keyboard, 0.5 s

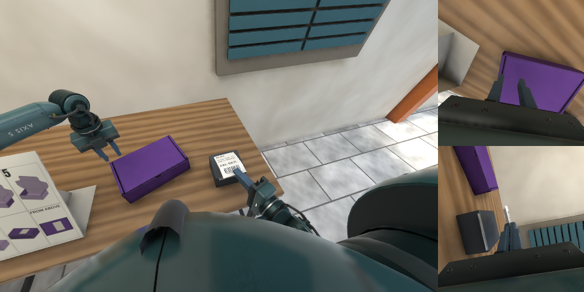R 58 429 264, -58 6 82, -2 -100 5, 0. L -375 442 347, 0 100 0, 79 0 61, 30. Base. Head -14 49. Camera 1365, 0 75 66, 100 0 0

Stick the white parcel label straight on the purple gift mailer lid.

R> a109 r1 w23 q7 x1
